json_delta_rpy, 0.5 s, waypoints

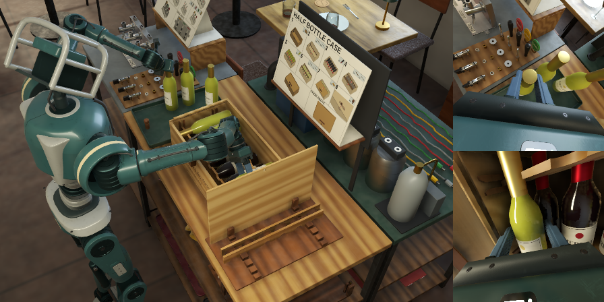R 519 -290 122, -8 -64 -76, 9 76 -65, 64. L 572 336 225, 56 43 -71, 61 -80 -1, 26. Base. Camera -239 -1199 1483, 41 56 -72, 81 -59 0

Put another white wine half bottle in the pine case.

{"right": {"position": {"x": 4.2, "y": 21.9, "z": 68.6}, "rotation": {"roll": 0.9, "pitch": 0.0, "yaw": -0.5}}, "left": {"position": {"x": -0.8, "y": -1.3, "z": 78.4}, "rotation": {"roll": 0.0, "pitch": -0.1, "yaw": 0.1}, "grip": 0.15}, "base": {"forward": 0.1, "left": 0.1, "turn_left": 0.0}}
